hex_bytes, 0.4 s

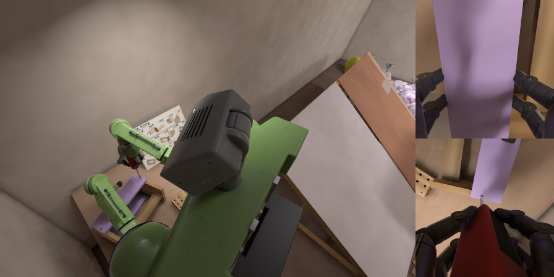R -350 831 586, -3 100 4, -99 -4 15, 17, tips 23 -14 144, 18 18 146, -18 14 144, -18 -17 145. L -432 989 412, 0 100 3, 90 1 -43, 78, tips 19 40 147, 18 -55 148, -18 -54 147, -18 40 146. Base. Camera 1158, 3 74 68, 100 -3 0

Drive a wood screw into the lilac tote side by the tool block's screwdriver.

800800800800800800FDB8008008008008008008008008008008008008008008008008008007FE800800800800800800800800800800800800800800800
